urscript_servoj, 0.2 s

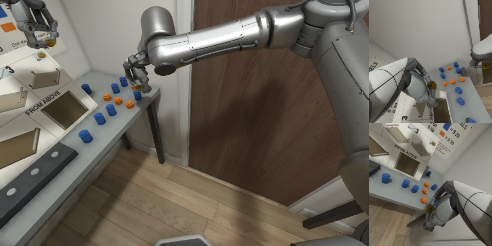R joints 98 39 -85 110 69 -54 57, 621 92 937, 0 0 -100, 71 70 0, 10, tips 17 32 121, 19 68 123, 7 48 68, -11 47 60. L joints 107 87 -84 118 90 -65 46, 625 304 1098, 2 0 -100, -98 21 -2, 10, tips 17 -33 122, 18 -69 123, 7 -48 68, -11 -47 60. Torso joints 577. Base. Camera 134 -8 1275, 67 -8 -74, -12 -99 0
servoj([1.7124, 0.6844, -1.4836, 1.9126, 1.2026, -0.9340, 0.9989]) # right
rq_move(231) # right
set_thumb([0.017, 0.032, 0.121]) # right
set_index([0.019, 0.068, 0.123]) # right
set_middle([0.007, 0.048, 0.068]) # right
set_ring([-0.011, 0.047, 0.060]) # right
servoj([1.8700, 1.5132, -1.4687, 2.0537, 1.5746, -1.1301, 0.7982]) # left
rq_move(231) # left
set_thumb([0.017, -0.033, 0.122]) # left
set_index([0.018, -0.069, 0.123]) # left
set_middle([0.007, -0.048, 0.068]) # left
set_ring([-0.011, -0.047, 0.060]) # left
set_torso([0.577])
set_base([0.000, 0.000, 0.0000])

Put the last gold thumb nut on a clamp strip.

servoj([1.7122, 0.6838, -1.4839, 1.9107, 1.2031, -0.9336, 0.9978]) # right
rq_move(255) # right
set_thumb([0.018, 0.042, 0.118]) # right
set_index([0.020, 0.058, 0.119]) # right
set_middle([0.007, 0.048, 0.069]) # right
set_ring([-0.011, 0.046, 0.060]) # right
servoj([1.9076, 1.5360, -1.4312, 2.0584, 1.6664, -1.1805, 0.7339]) # left
rq_move(255) # left
set_thumb([0.018, -0.044, 0.119]) # left
set_index([0.020, -0.057, 0.119]) # left
set_base([0.000, 0.000, -0.0001])
